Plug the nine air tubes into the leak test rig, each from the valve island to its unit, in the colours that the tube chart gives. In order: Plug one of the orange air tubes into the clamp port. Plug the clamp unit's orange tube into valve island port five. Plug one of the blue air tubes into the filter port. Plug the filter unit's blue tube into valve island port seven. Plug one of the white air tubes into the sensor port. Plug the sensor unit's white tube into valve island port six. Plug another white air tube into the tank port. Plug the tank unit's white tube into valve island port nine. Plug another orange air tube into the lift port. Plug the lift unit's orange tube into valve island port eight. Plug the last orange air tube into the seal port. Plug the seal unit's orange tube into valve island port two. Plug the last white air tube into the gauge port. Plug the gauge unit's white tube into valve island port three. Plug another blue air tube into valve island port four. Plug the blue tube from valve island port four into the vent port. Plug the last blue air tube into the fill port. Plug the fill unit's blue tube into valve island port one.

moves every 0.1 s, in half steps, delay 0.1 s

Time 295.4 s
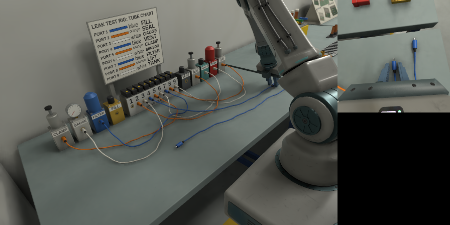C532 R613624492534591525560500420018e557512422

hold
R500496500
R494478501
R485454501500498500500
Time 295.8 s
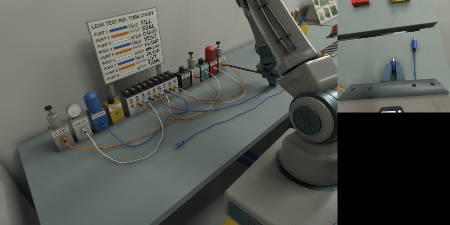C532 R613623492534591525560499420011e557512422

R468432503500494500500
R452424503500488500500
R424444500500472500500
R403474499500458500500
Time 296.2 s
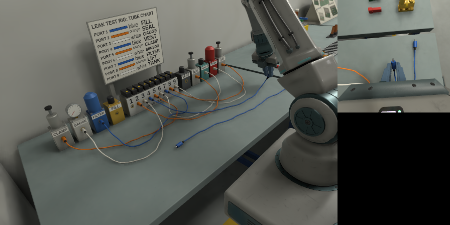C532 R604609492532591528566500425013e553506414

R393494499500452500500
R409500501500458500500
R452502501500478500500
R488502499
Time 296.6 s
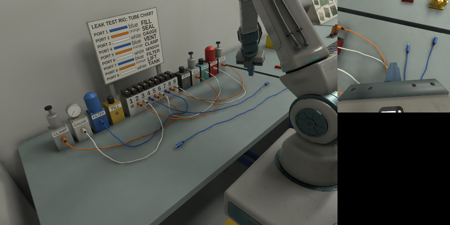C532 R584607492522590536586500449000e552499406

hold
hold
R519494505500506500510
R543490510500514500520
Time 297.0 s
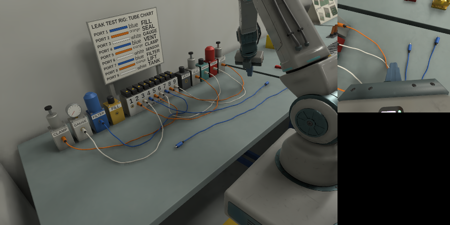C532 R584608492522591536586500449000e552499406

R569494515500522500500
R582502520502526500503
R576528516502522500500
R559550512500512500500
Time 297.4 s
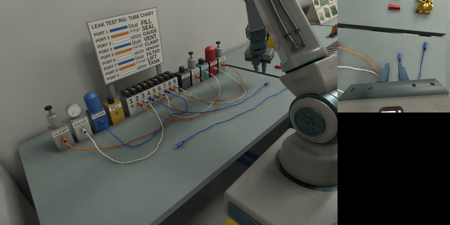C532 R599607496527590533577500436023e555502410

R537554509
R519542505
R508522500
hold
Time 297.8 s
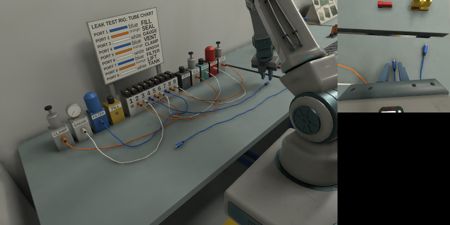C532 R606618497528591532574500433023e559508419

hold
R500514500500504500500
R500530500500508500500
R500532500500506500500
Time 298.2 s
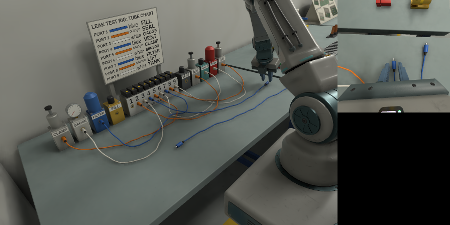C532 R607620497529590531573500432023e559509420

R500520500
R500510498
R500504500500500500477
R500502500
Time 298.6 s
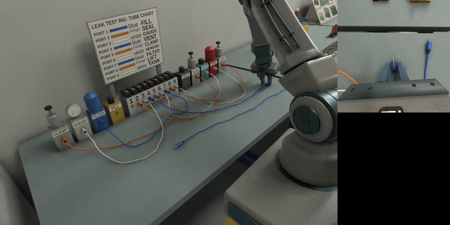C532 R607624497530590531572500430023e559512422

hold
hold
R498496500
R492478500
R484454500
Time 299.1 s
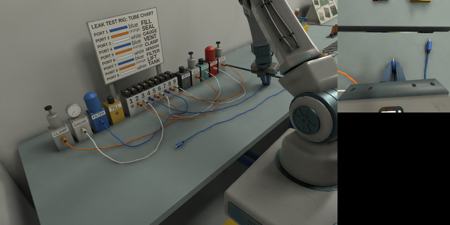C532 R606624497530590531572500430012e558512422

R467432500500494500500
R449422500500486500500
R421444495500472500500
R397476494500458500500
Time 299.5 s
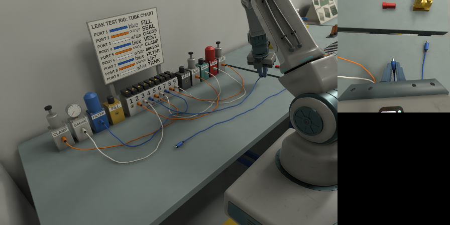C532 R599611497528590532575500434012e555505414

R388496494500452500500
R386502493500450500500
R387504491500448500500
R387504491500448500500
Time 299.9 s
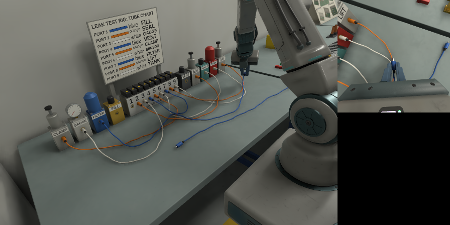C532 R576608496516590540593500463012e554499406

R387504491500450502500
R387502491500450502500
R386502493500448502500
R386504493500448500500
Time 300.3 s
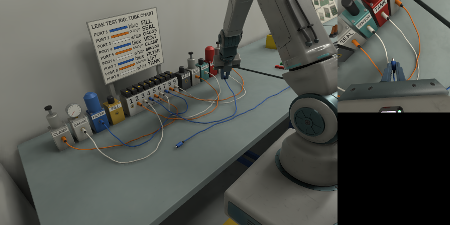C532 R551608494500590543600500502012e556497404

R388506494500450500500
R394508497500450502500
R410512513500450502500
R429518530500454502500
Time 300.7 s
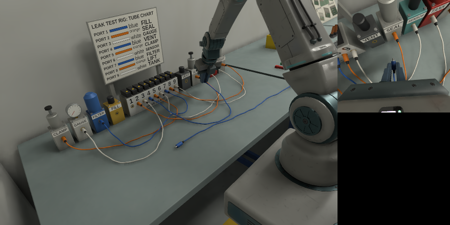C532 R527610493484590540592499539012e557499408

R448520535500466502500
R467514533500478502500
R485504521
hold
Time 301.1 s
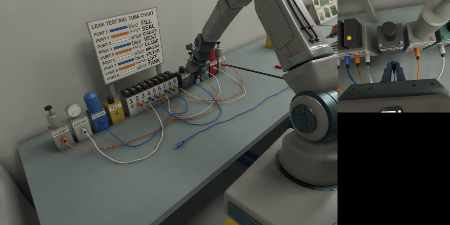C532 R515613500473590533578500562012e560507418

R500500500502500500500
hold
hold
R494502507
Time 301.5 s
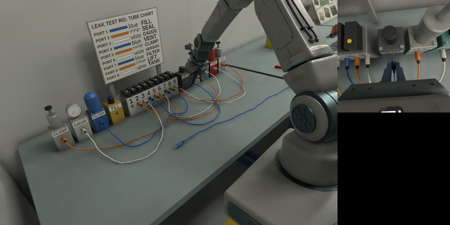C532 R514613501473590534577500563012e561507419

R488502514499500498500
R486502517
R485498519
R483498521
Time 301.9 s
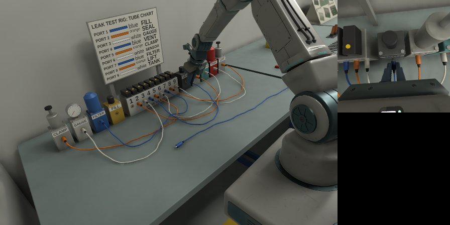C532 R512614504474591533577499563012e558509420

R480498524
R488500514
R500500500
R502500499
